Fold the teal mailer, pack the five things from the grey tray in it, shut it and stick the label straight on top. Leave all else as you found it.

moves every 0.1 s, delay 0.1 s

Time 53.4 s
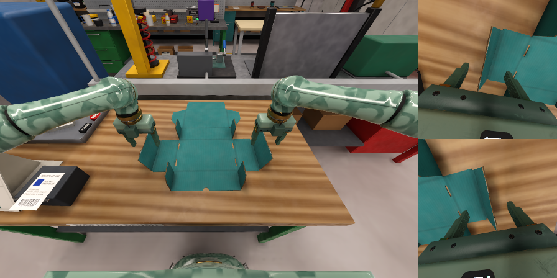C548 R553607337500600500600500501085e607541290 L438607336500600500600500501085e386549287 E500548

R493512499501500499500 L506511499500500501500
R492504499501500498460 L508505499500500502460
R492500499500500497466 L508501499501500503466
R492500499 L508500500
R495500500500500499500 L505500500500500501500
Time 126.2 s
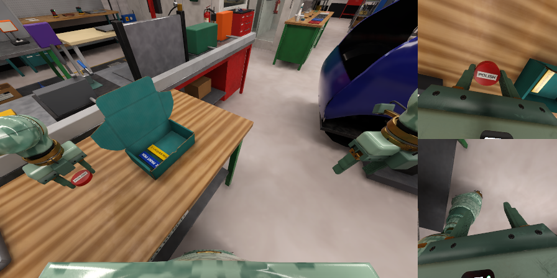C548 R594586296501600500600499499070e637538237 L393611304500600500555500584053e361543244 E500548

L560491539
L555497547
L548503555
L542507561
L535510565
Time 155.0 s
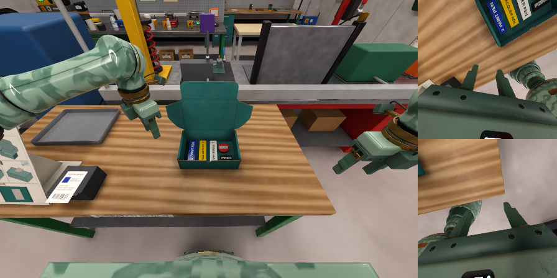C548 R594586296501600500600499499070e637538237 L453584331500600500571500429041e392541294 E500548

hold
R500504500e500505501 L500505500e499495500
R500513500e500513501 L500513500e497495501
R500521500e500520501 L500521500e496500502
R500525501e500522501 L499525500e497506502
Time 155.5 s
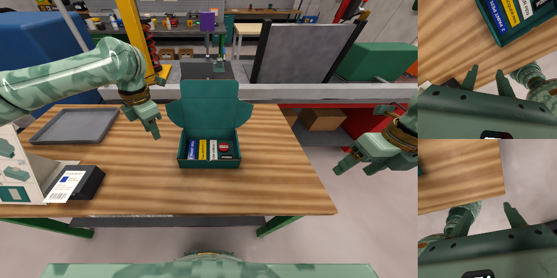C548 R594586295501600500600499499070e637537237 L453584330500600500571500429041e391537293 E500548

R500526500e500521501 L499526500e497509503
R500522499e500519500 L500522499e498509503
R500515499e500517500 L500515499e498507503
R500507499e500514500 Le499502502
Re501507501
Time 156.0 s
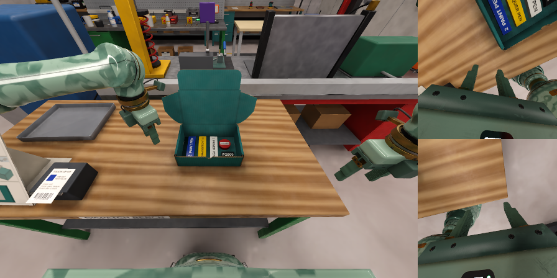C548 R594587291501600500600499499070e637537233 L453585326500600500571500429041e390530291 E500548

Re501501501
Re500499501
Re500500501
hold
hold
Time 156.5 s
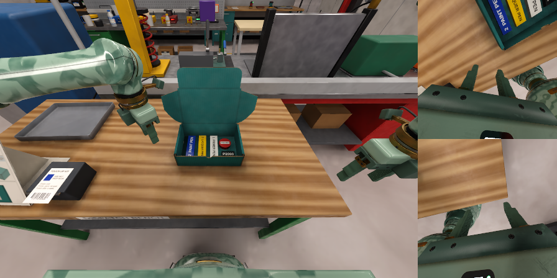C548 R594586291501600500600499499070e637538233 L453584326500600500571500429041e390529291 E500548

R488494514500489500503 L497485517500512500507
R476487530500477500496 L494470535499525500515
R467483543499469500500 L493460549498534500500
R464483546499467500500 L494460555499537500504
R464482545500466501500 L499467560499538499500
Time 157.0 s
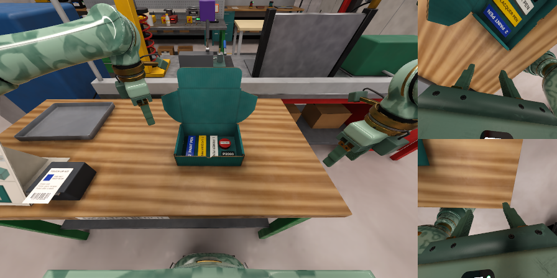C548 R584581304501600499595500531066e634538248 L451571341500600498541498409060e395526294 E500548

R464482544500466501496 L505480561500536500500
R465482545500467500500 L510495554500524500500
R463481546500466500500 L511503543501511500500
R463481546500466501500 L506505524
R462481546500465501500 L502501509502500501500
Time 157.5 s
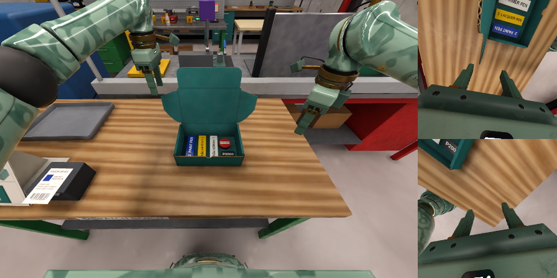C548 R567572325500600498565501576062e619535278 L453565366501600495499495400060e422526305 E500548

R464482546500465501500e453491538 L500500501
R465484548501466501503e449488534
R469490553501472500500e443491531
R475496556501480500495
R482503548501489500500
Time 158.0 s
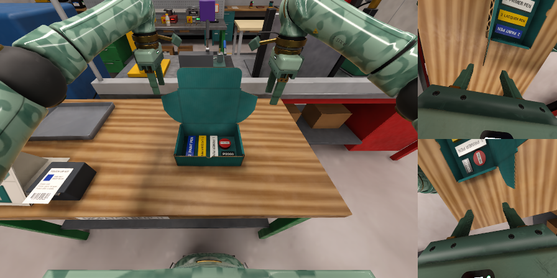C548 R549564351500600496510504599065e592531299 L454566368500600497499497400060e425527306 E500548

R489505536
R496504521
hold
hold
hold
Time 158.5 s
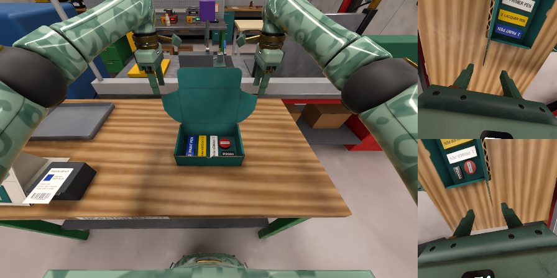C548 R544566367500600496500504600060e572531305 L454566369500600497499497400060e425527306 E500548

hold
R500500500
hold
L500499499
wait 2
R500499499
L500499499
hold
R500499499
L500499499
hold
R500503500 L500503499
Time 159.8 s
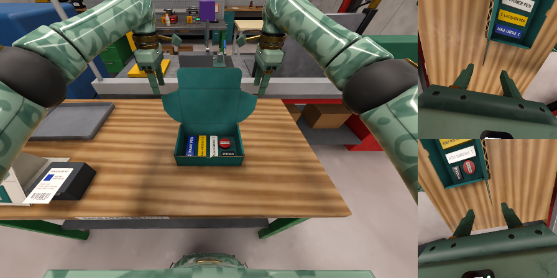C548 R544566367500600497501503600060e572531305 L454566368500600497499497400060e425527306 E500548

R499510501 L501510500
R498518501499500500494 L503518500499500500495
R497522502 L504523501
R497522502499500500482 L504522501499500500482
R498517502 L503517500
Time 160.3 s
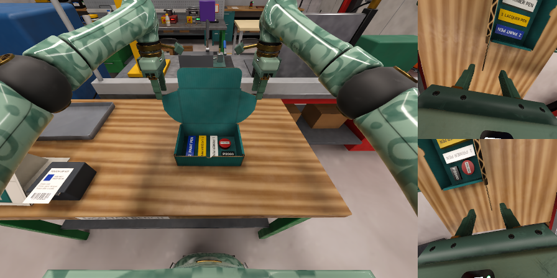C548 R543573368500600496501504600054e572535306 L455573369500600496499496400055e425531306 E500548

R499512500500500501464 L503511499499500500464
R499505500
R500501500500500500500 L501501500
R500501500
R500501497500505500500 L501500497501495500500
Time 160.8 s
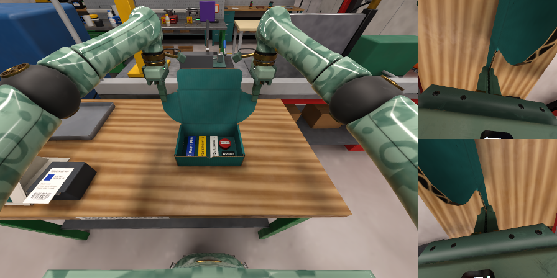C548 R542578369500600495501505600002e571538306 L456578369500600495499495400002e426534307 E500548

R499501492501516499500 L502500491501484500500
R498500487502527499500 L503500486501473501500
R496500484501535499500 L505500484501466501500
R493500483501539499500 L507500483501462501500
R491501484501541499500 L510500483500460501500
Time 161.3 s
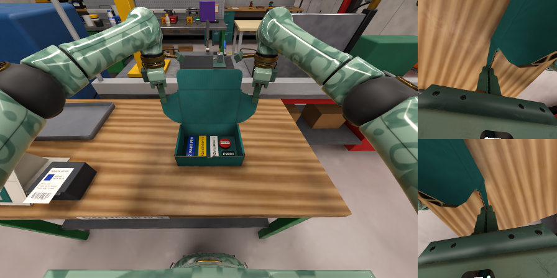C548 R542578364500600497533503594002e578538305 L457578365499600497532497405002e419532306 E500548

R488501484501541499500 L512501483501459500500
R486501485502542500500 L514501484502458500500
R485502486503541500500 L515502486503459500500
R484502487504541501500 L516502488503459499500
R485503489505538502500 L515503488505462498500
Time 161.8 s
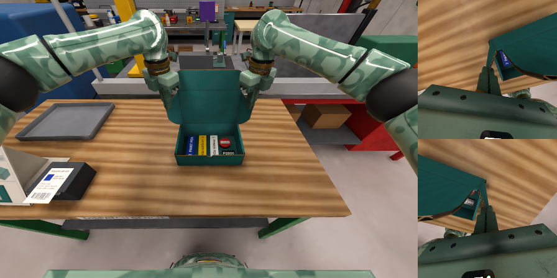C548 R535578356500600501588499548002e584533303 L463578356500600501587501451002e414526303 E500548

R486504490507534502500 L513505489507466498500
R489506488509528503500 L511506488509472497500
R492508486512521503500 L507508486512479497500
R496511484515513502500 L503511484515487498500
R500513483517506501500e520509492 L499513483517493499500
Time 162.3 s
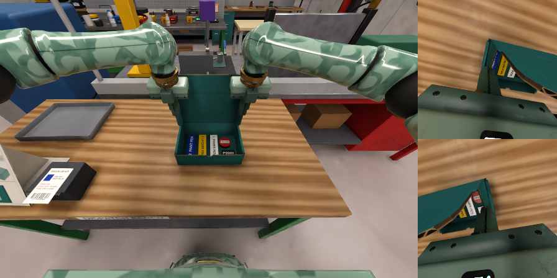C548 R528580350500599517600501496002e589530300 L470580350500598517600500502002e410522301 E500548

R502515483519503501500e521513491 L498515482518497499500
R502515484518502500500e516513493 L497516483518498499500
R502517485519502500500 L497517484518498499500
R503518485519502500500 L497518485518498499500
R503518487519502500500 L497518487518499499500
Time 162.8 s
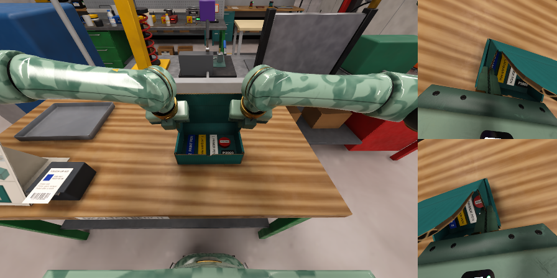C548 R527587342500587549600504493002e598535297 L470587342500587549600497506002e402524298 E500548

R503519489519502500500 L497519489519499499500
R502519492519502501500 L497519491518498499500
R503519493518502501500 L498518492517498499500
R503517495516502501500 L498517494516499499500
R503513496513501501500 L498513496513499498500
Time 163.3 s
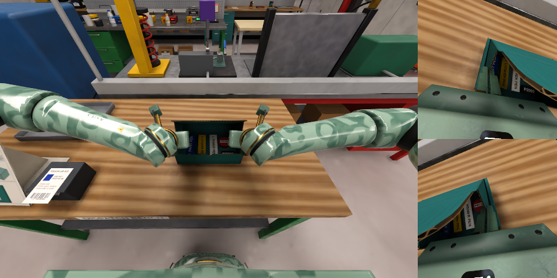C548 R527596336500569573600506495002e599547295 L470596337500569573600495504002e403534300 E500548

R502509498509501501500 L498509497509499498500e499523499
hold
R503501500501502501500
R503500500
hold
hold
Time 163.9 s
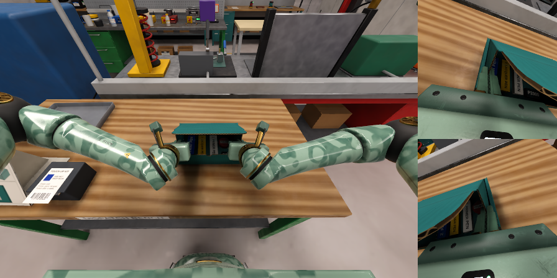C548 R527601335500556583600507496002e598553295 L470601335501556583600494503002e404542300 E500548

R503500500501502501518 L498500499500499498518
hold
hold
L500499500
R500498497500500500500 L500497497
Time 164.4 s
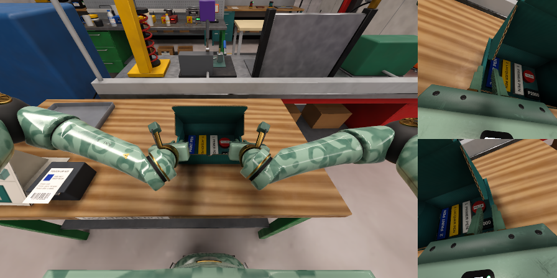C548 R528601335501556583600507494020e598554295 L470601335501556583600493504020e403543300 E500548

R500494491 L500493491e496508497
R501489487 L499489487e493510496
R504486485499500501500 L496487485
R507487489494500506500 L495485491499504504500
R509490497485498516500 L495484501496511510500
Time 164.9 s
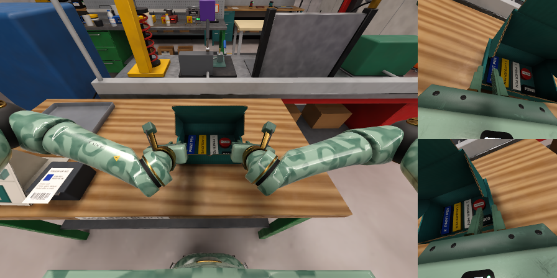C548 R529597330499557582599509495020e600553294 L469596330501557582600493504020e401545298 E500548

R511491499478496525500e550473464 L494484507493519515504
R514490492475495530500e554476451 L490485506491525519500
R515488487475495530504 L487485500490528522511
R514487488475495531500 L484485495490530523500
R512485494476495530507 L483485490490530522509
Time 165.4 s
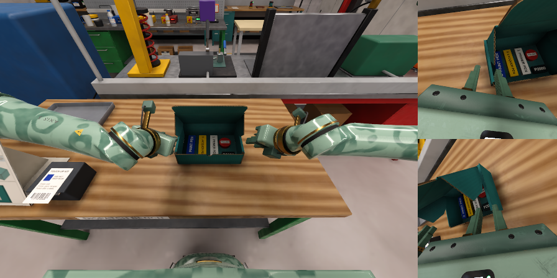C548 R536592326464576554587549489024e622543275 L464589332512569571591522464033e390530291 E500548

R510483499476495530500 L482486487489529522500
R508479502476496530507 L482486486489528523509
R506477504475496530500 L483486491490528523500e495476485
R503476506475495531506 L483486495490529523509
R498475509475495531500 L482485497489530524500
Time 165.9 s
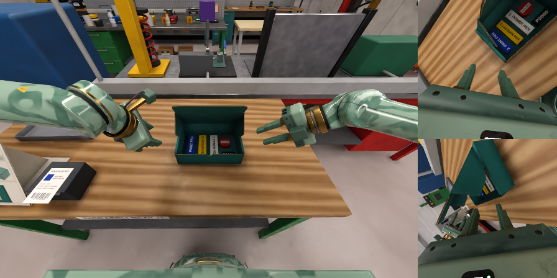C548 R540583326424562518554577465044e630542261 L455581327513585551547540421060e381517279 E500548

R494476510477495529507e489528516 L483487497490527522504
R493480509481496523500e486545513 L489491498493519515500
R493486507484497519500e481556510 L492494499495512510500
R494488507486498517506e476558507 L494494500496509508500
R493485508484497519500e465564509 L496496499498506506500
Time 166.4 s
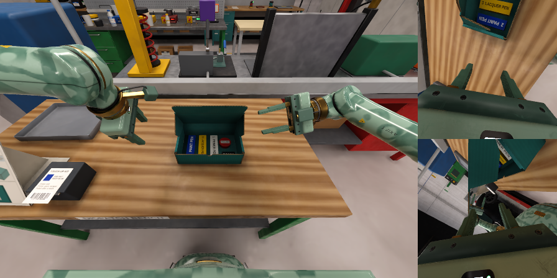C548 R538572330404527496524577440057e624558267 L449576326503593536504535407064e382511277 E500548

R492482511479496524500e448572512
R493483512478497525503e439567511
R494486510482497521500e444549507 L499500500
R496490506488498515500e460529505
R497495502494499508500e480513502
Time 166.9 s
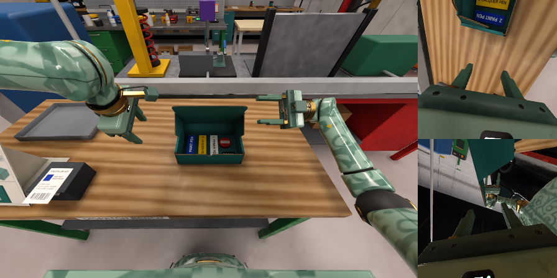C548 R535564336401487489501559419060e600589272 L448575325501594534499534406064e383510277 E500548

Re494504500
R500500500
hold
hold
hold
R492500500
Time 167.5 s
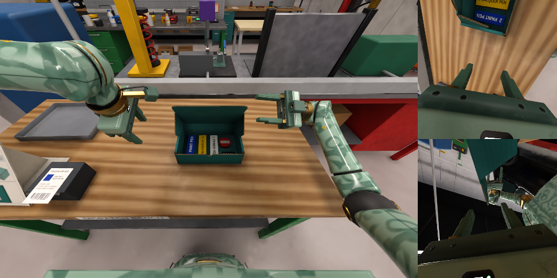C548 R535563336402482489499556417060e595592273 L448575325501594534499534406064e383510277 E500548

R484501500501500500482
R478502500502499499500
R478503500502499499475
R481502501502500500500
R486501500502500500474
